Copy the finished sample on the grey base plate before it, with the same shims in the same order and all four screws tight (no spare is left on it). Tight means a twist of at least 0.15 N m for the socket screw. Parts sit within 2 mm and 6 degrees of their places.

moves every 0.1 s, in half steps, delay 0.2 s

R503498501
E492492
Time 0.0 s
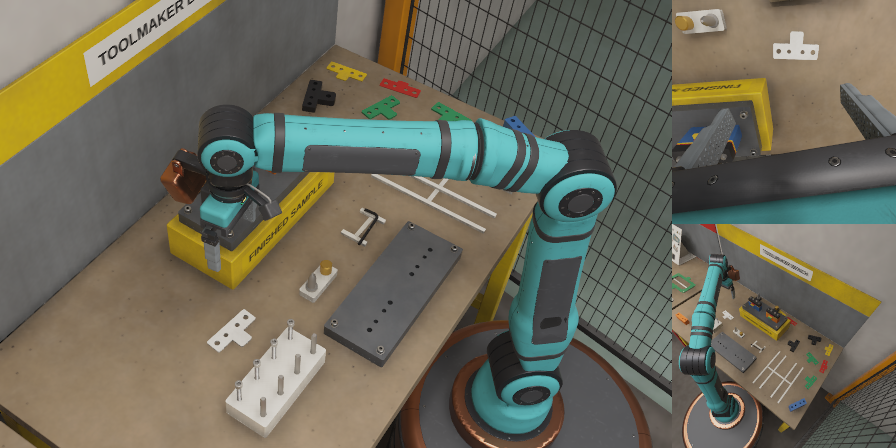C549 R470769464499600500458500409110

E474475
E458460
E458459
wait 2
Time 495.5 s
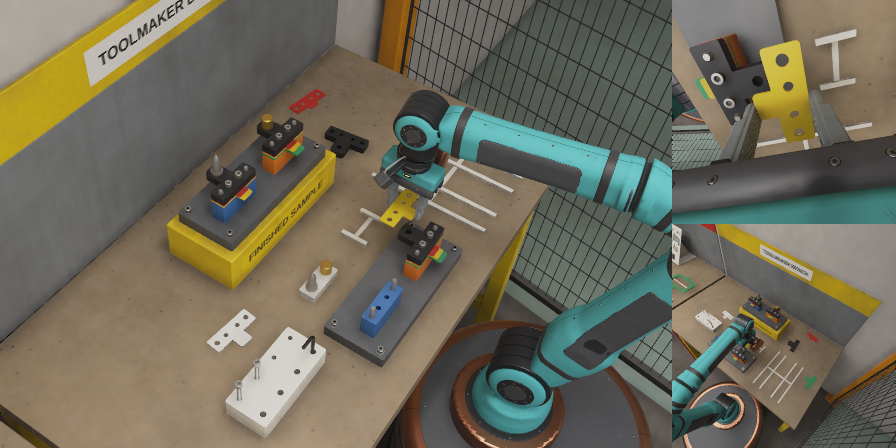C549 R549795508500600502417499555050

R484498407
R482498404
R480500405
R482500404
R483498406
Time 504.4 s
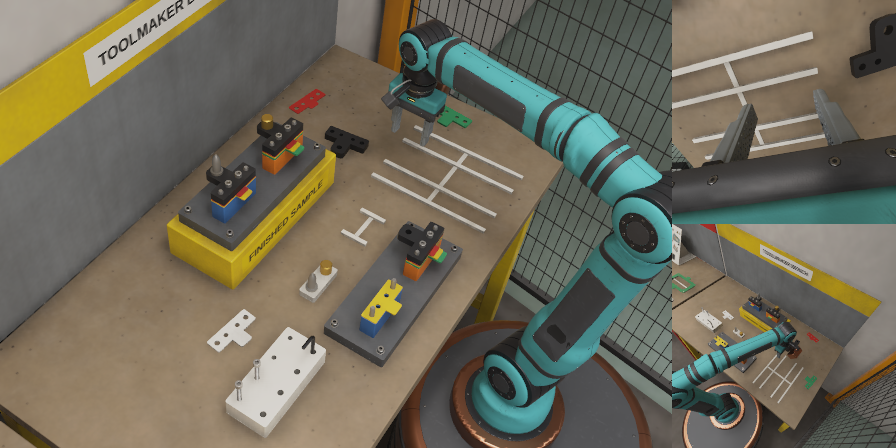C549 R554796566500600500418500557060

R410522601503508500500
R410524601500508500500
R412526599500508500500
R410528600501508502500
R409530598501508502500
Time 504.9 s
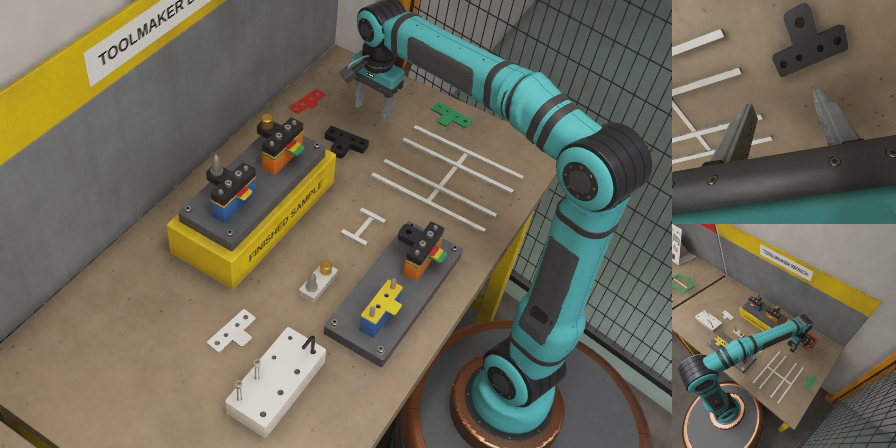C549 R535801589500600501421500562060

R411528593501508502500
R417526585501506502500
R426520576501506502500
R439524564
R450532549
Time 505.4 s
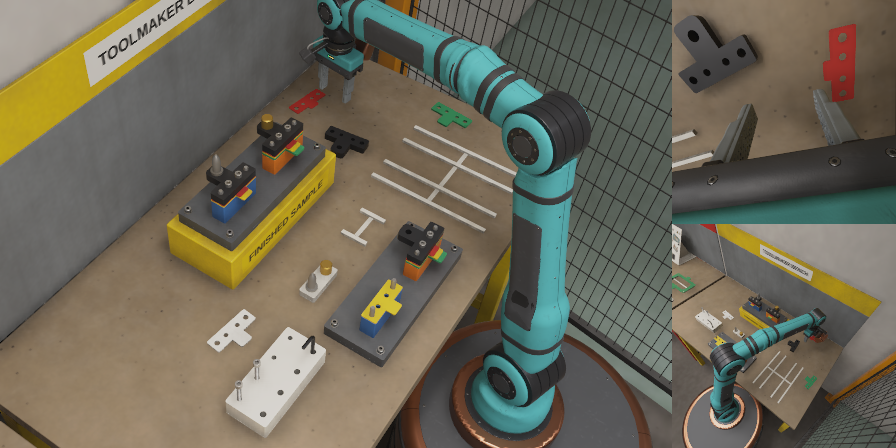C549 R515808610500600501425500566060

R461538535
R472538520
R481532512
R487522506
R493512504
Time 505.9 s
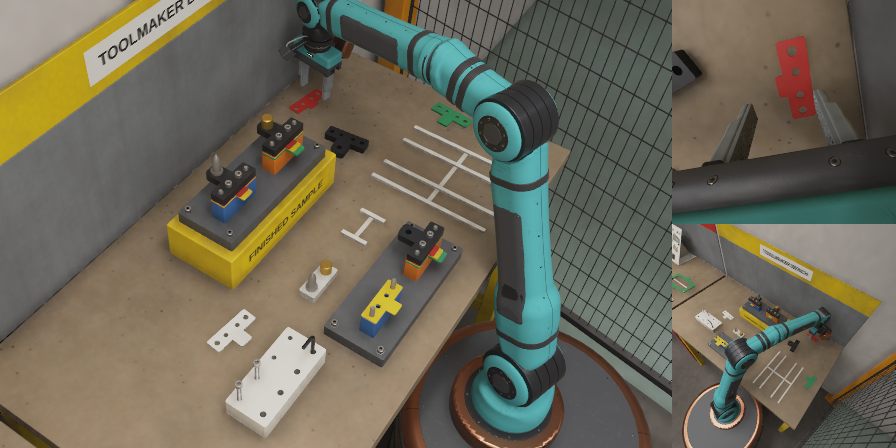C549 R505815620500600501426500567060

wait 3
R500498497
hold
R499498496
hold
hold
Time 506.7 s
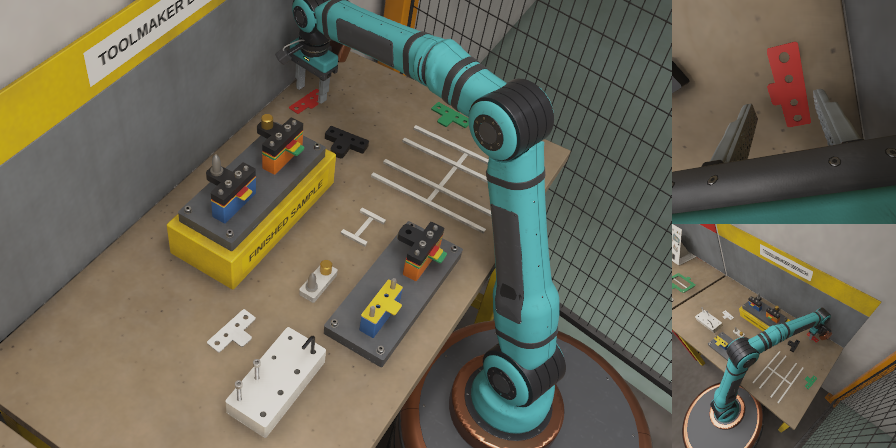C549 R504818621500600501426499567060

hold
R499502499500502500496
R494508500
R494518500
R497522500
R501518499
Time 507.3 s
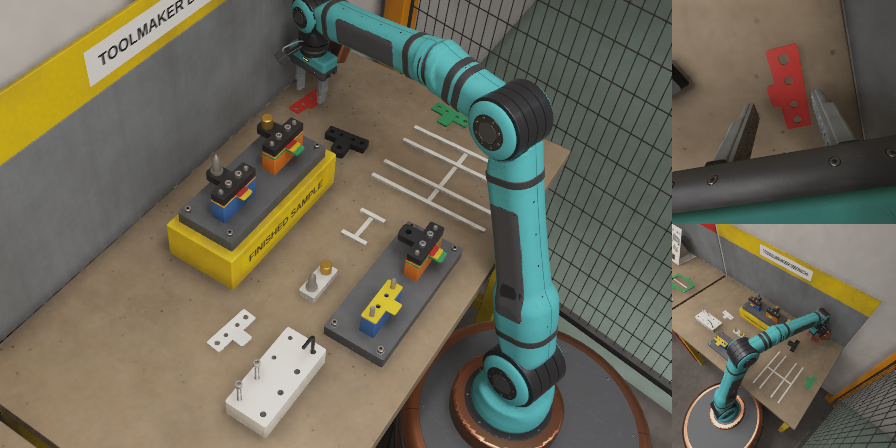C549 R503819620500600501426499568056

R501512499
hold
R500502497
hold
hold
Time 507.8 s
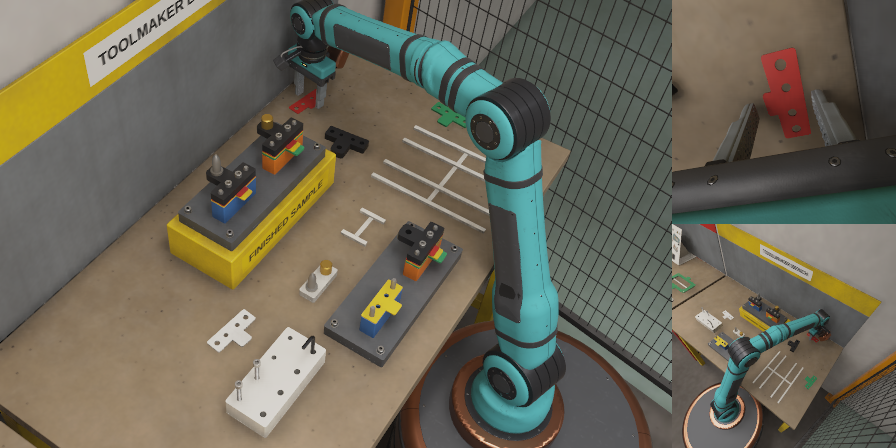C549 R503823621500600501426499568056

hold
hold
hold
R501496499
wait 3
R500500497
hold
R500502497
R503502497
R503504497
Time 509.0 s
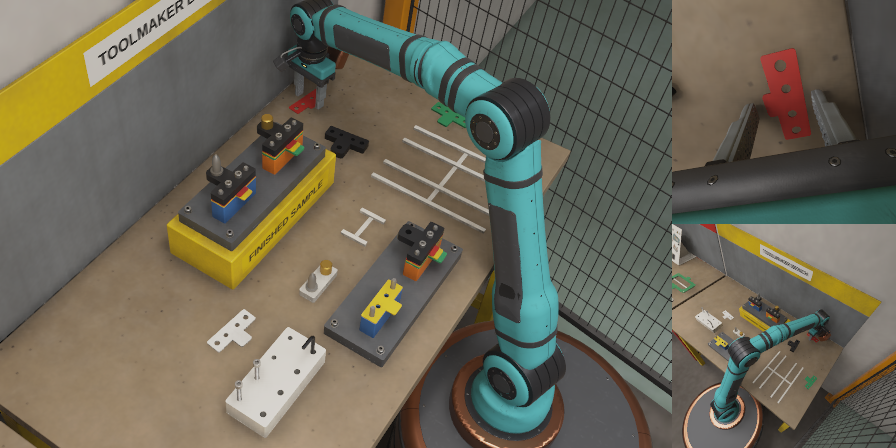C549 R503824621500600501426499568056

R501504499
R501504499
hold
R501502499
R500502497
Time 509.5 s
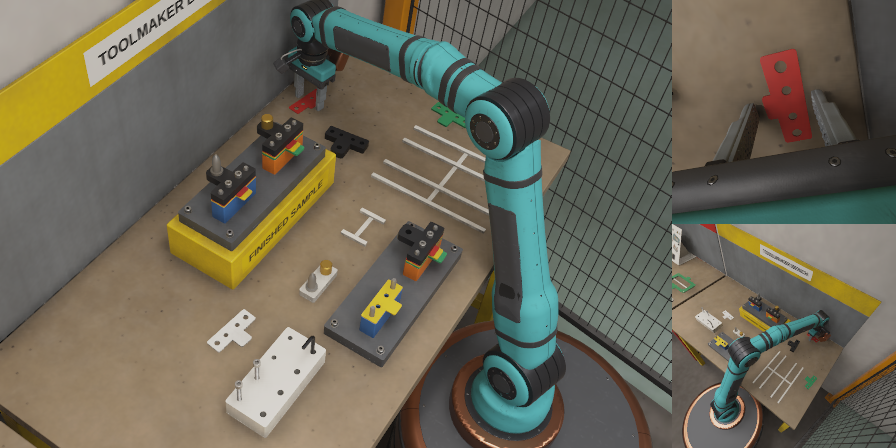C549 R503825621500600501426499568056

R501496499
hold
hold
hold
hold
R500498497
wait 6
R502500496
hold
hold
hold
hold
hold
R500500497500500500460
R500500497500500500460
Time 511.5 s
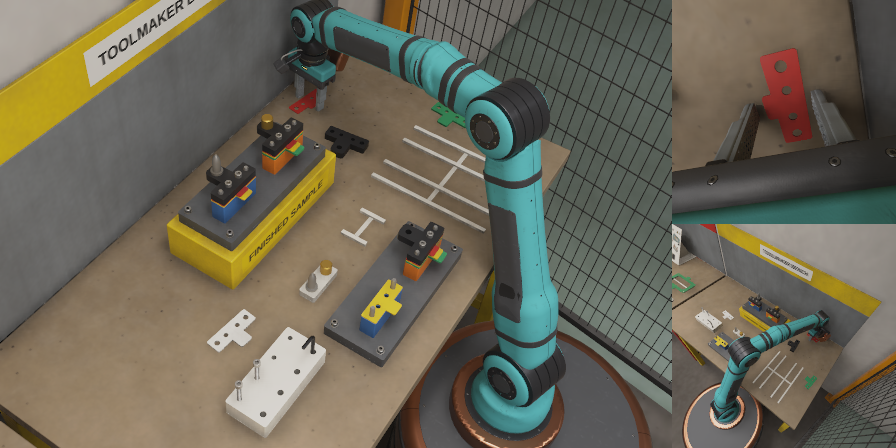C549 R503825621500600501426499568055

R501500499500500500490
R501500499501500501490
R501500499501500501490
hold
hold
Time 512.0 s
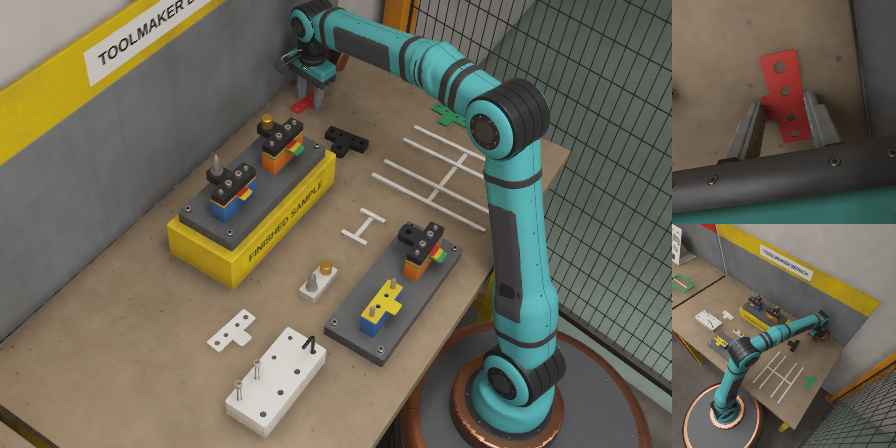C549 R503825621500600501426499567041

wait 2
R500488497
R503480497
R509468492
R515466489
R515470489
R512478492
R506486495
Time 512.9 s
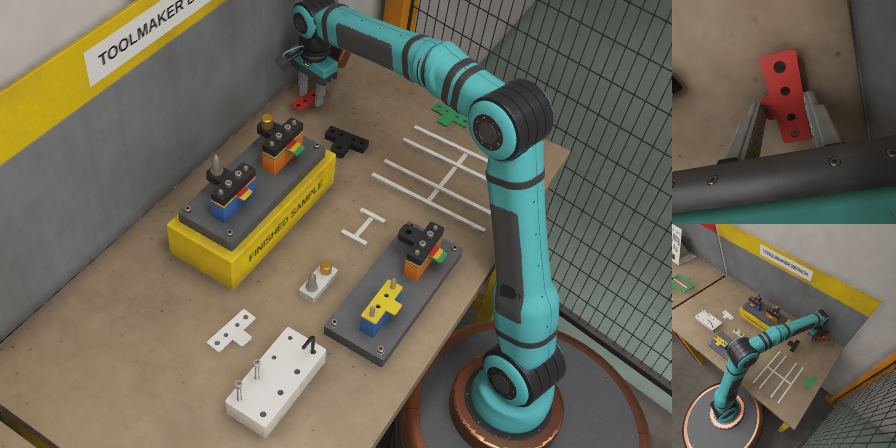C549 R504821620499600501426499567041

hold
hold
hold
R509498489500498500500
R518498481
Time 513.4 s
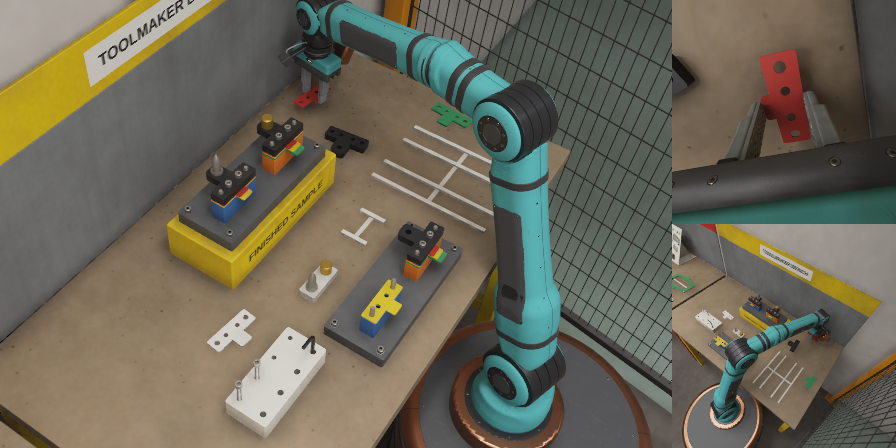C549 R505819619499600501426499567041

R530496465500496500500
R539494454500494500500
R547494448501492499500
R549496447502492499500
R551496446500492500500
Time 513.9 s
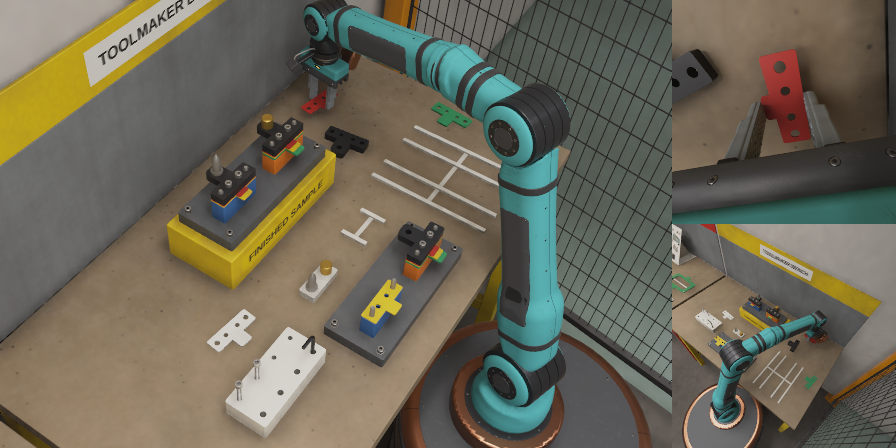C549 R511819613499600501424499565041

R551494445500492500500
R550494444500492500500
R548496445499494498500
R547498446499494498500
R546498448500492500500
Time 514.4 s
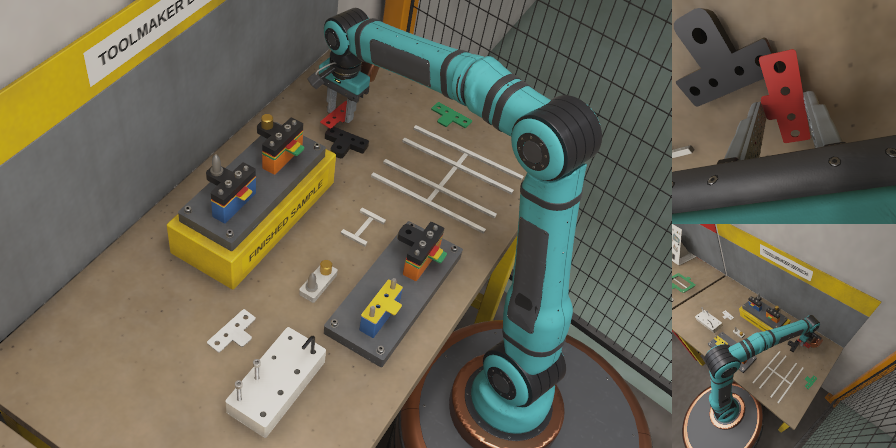C549 R522818602500600501420499560041

R545494447500492500500
R546492445500494500500
R546494444500494500500
R548496446
R547498444500496500500
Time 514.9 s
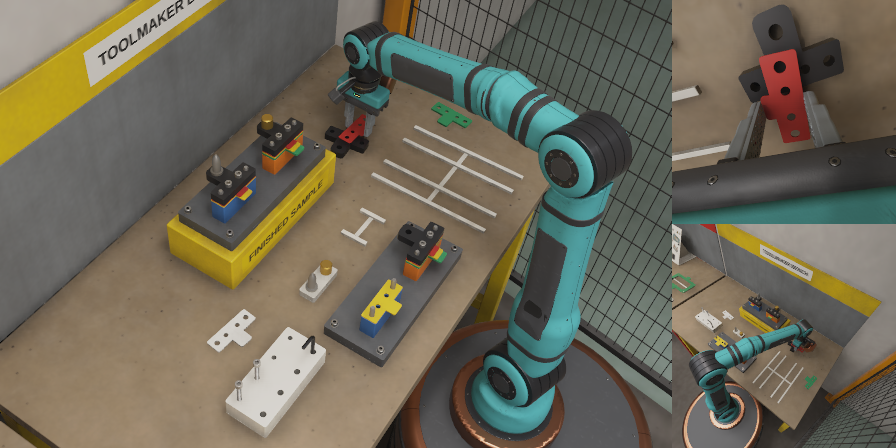C549 R532818590500600501417499556041

R545498444
R544496443
R543496441
R542498439
R540498441
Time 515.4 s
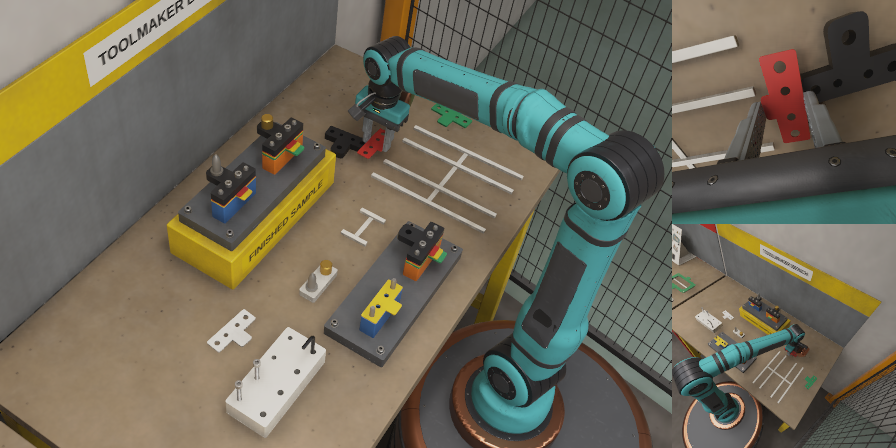C549 R542818578500600501416499555041

R541498442
R542500444
R544498443
R541500445
R534506454
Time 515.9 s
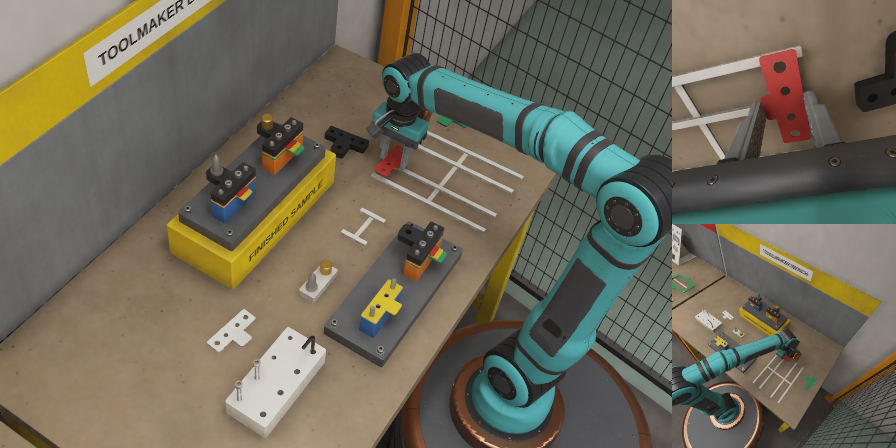C549 R551818566500600501416499555041

R524512468
R514516481
R507514493
hold
hold
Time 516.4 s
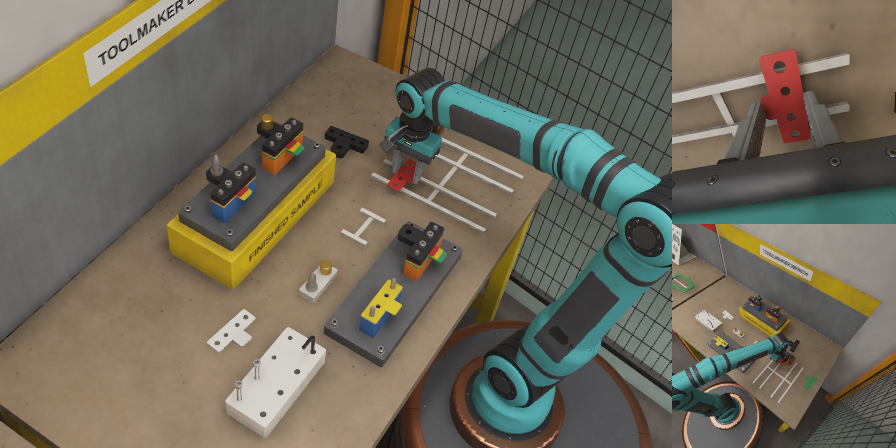C549 R557821558500600501416499555041

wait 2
R501500497
R501504497
R501506497
hold
R500502500
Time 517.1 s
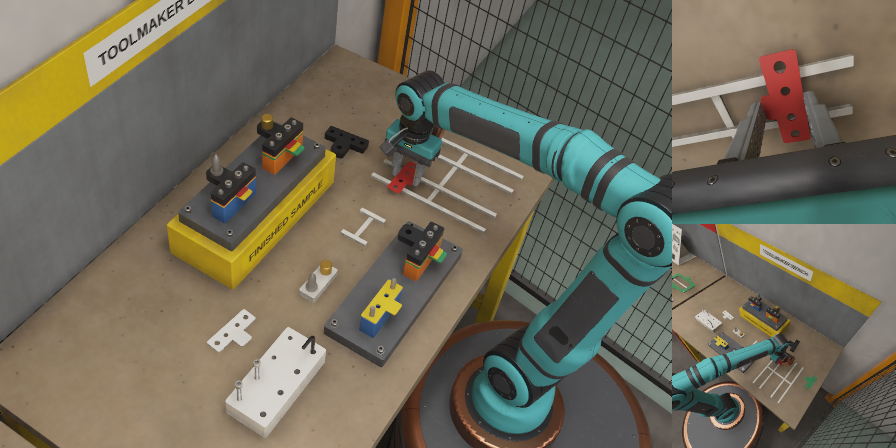C549 R557822558500600501416499555041

R502502499
R502502499
R501502497
R502498499
hold
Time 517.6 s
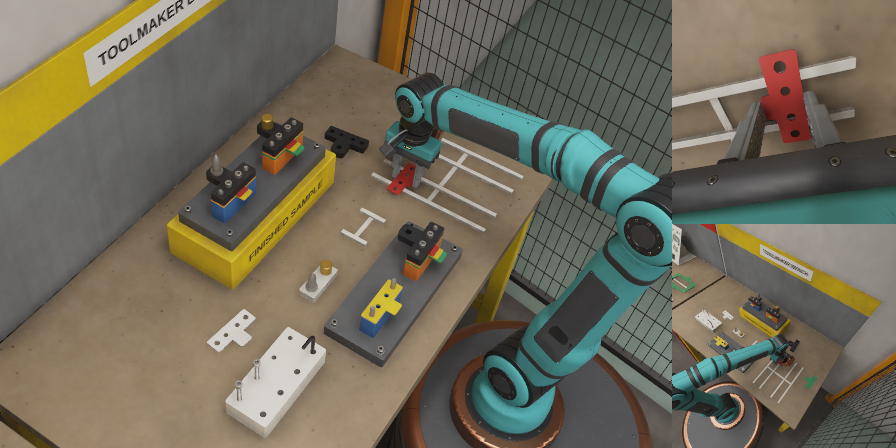C549 R557823558500600501416499555041

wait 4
R501498497500500500514
R501498497500500500508
hold
hold
hold
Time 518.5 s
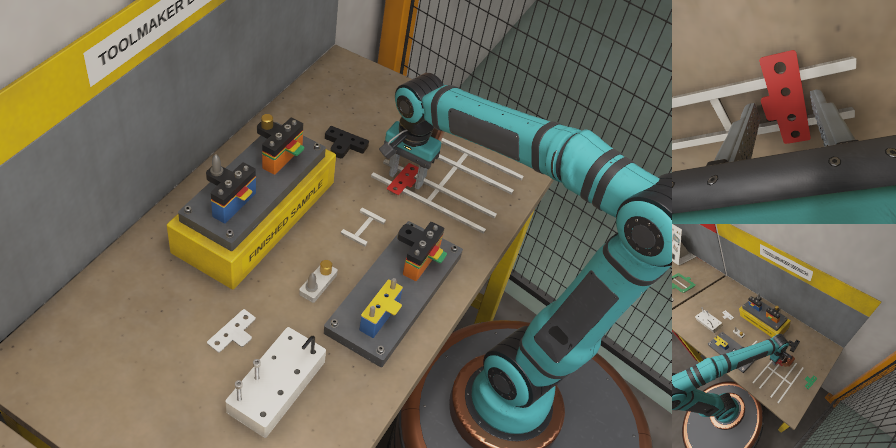C549 R557823557500600501416499555049

R500500500
hold
R502502499
R502502496
R503502498
R503502498
hold
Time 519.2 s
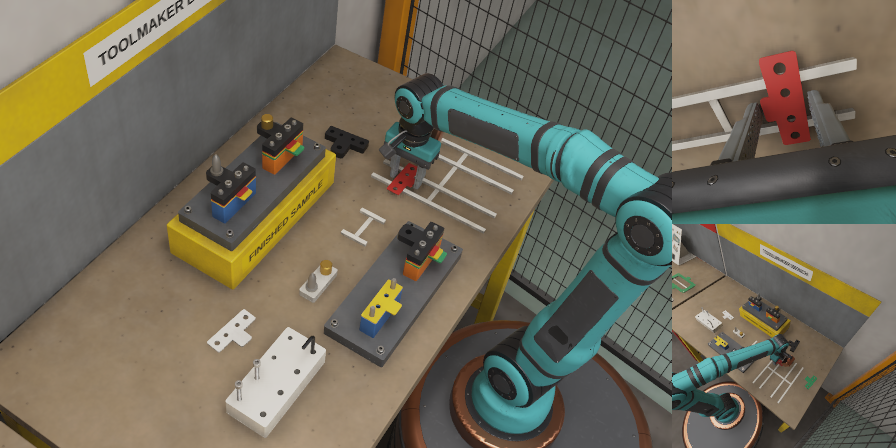C549 R557824557500600501416499555049

hold
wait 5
R502500499
hold
hold
hold
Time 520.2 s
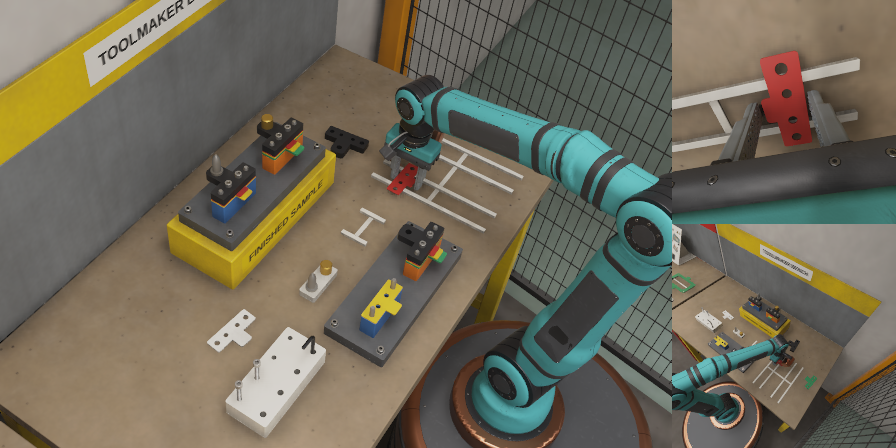C549 R557824557500600501416499555049

R502498499500500500460
R500498500500500500460
R500498500500500500490
R502498499500500500490
R502498499500500500490
hold
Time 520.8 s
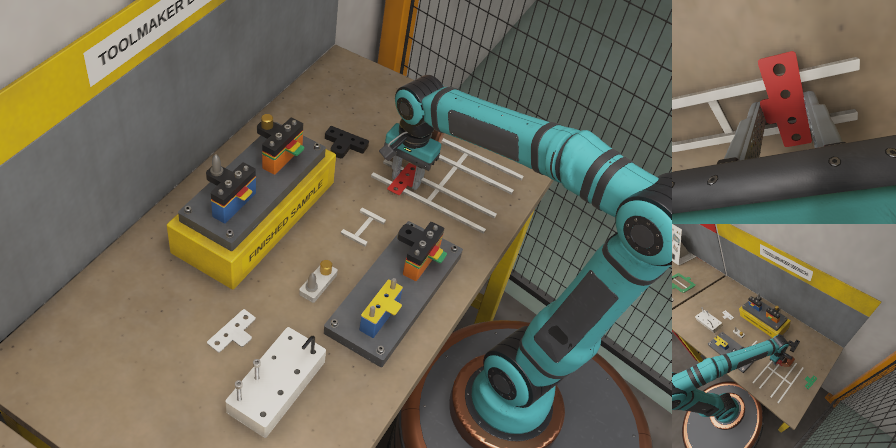C549 R557825557500600501416499555041

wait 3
R502488499
R502478499
R503470501
R501468502
R501474502
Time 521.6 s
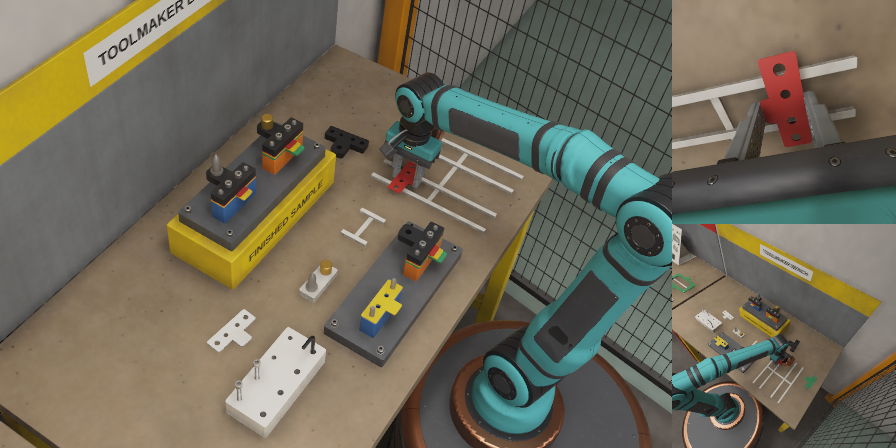C549 R557822557500600501416499555041

R500482500
R501490497
R501494497
hold
hold
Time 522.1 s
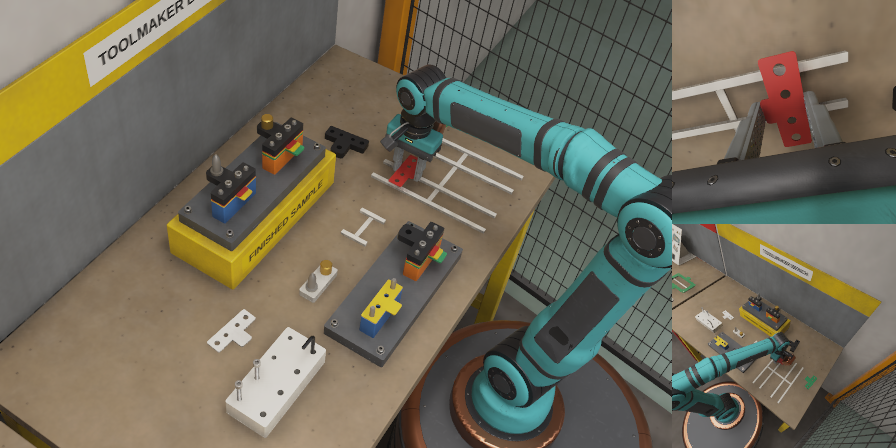C549 R557818558500600501416500555041

R502486496
R503472493
R502454489
R500440486
R500428481
R501420476500502500500
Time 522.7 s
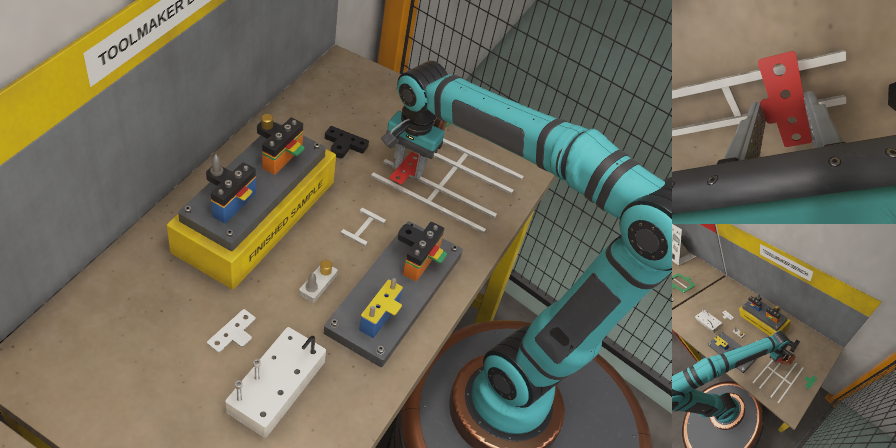C549 R557815557500600501416499555041

R499424465
R494434451
R489454433
R486472421
R484486415
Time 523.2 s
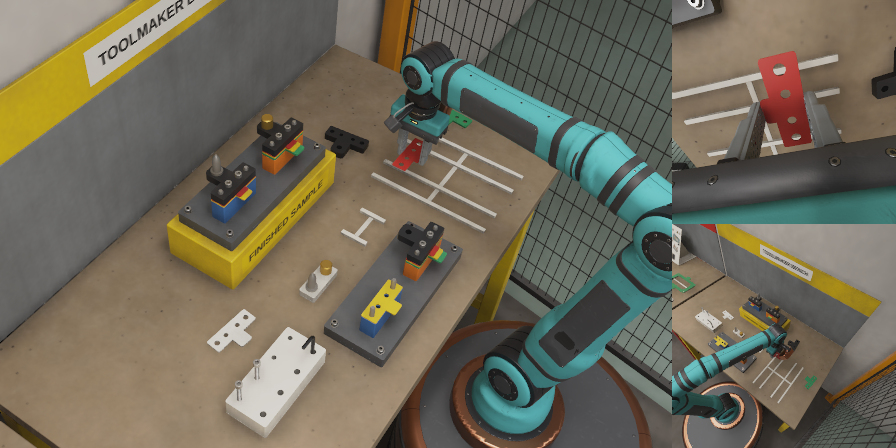C549 R556799551500600501417499555041

R483492413
R485496412
R488498410
R488500410
R484502410
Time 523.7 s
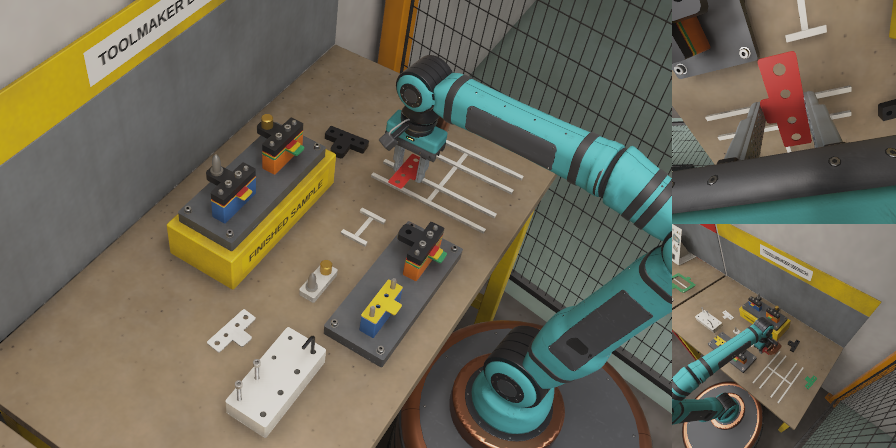C549 R553795533500600502417499555041

R482500411
R479500411
R481500410
R482502411
R483500413
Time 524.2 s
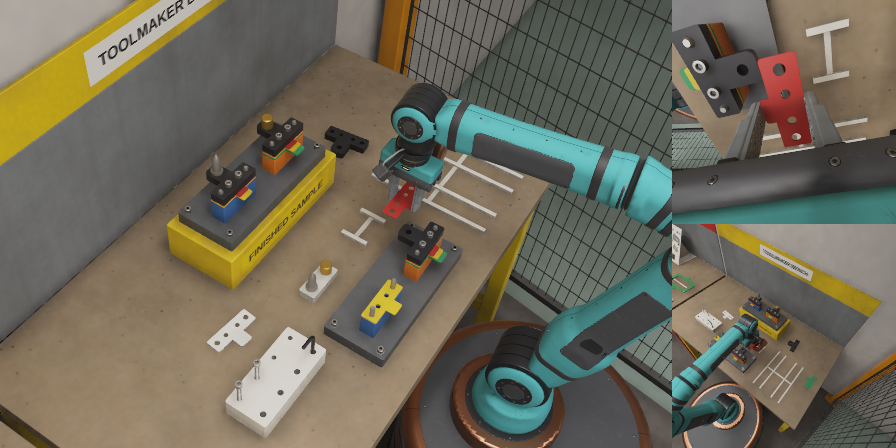C549 R549795513500600502417499555041

R483498413
R483496413
R485496412
R485498412
R485498412
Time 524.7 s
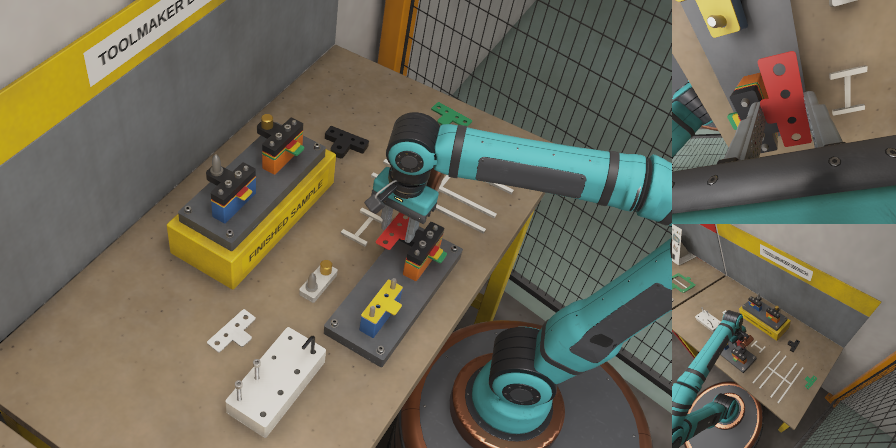C549 R545795494500600502417499555041

R482500411
R482500411
R484500415
R488500424
R491510446
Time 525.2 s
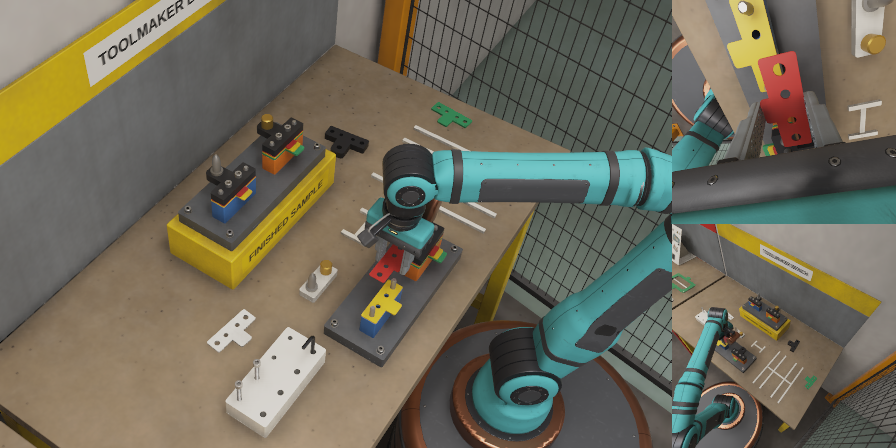C549 R541795474500600502417499555041

R495522467
R496526483
R499520491
R499512496
hold
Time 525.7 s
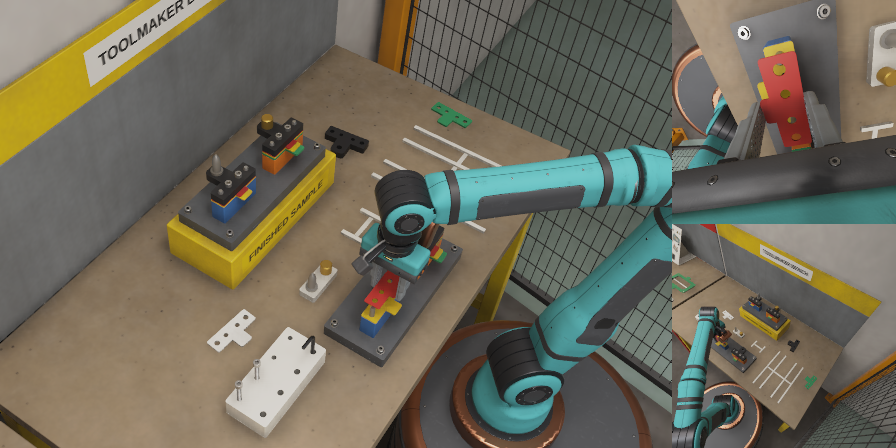C549 R539798463500600501417500555041

hold
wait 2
R503500501
R503504501
R500506500
R499508498
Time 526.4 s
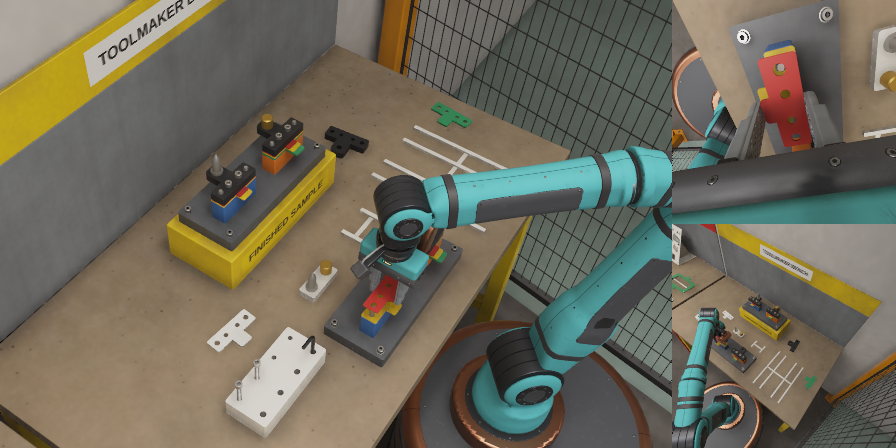C549 R539800463500600501417500555041

R499508498
R502506499
R503504501
R503504501
R502506499
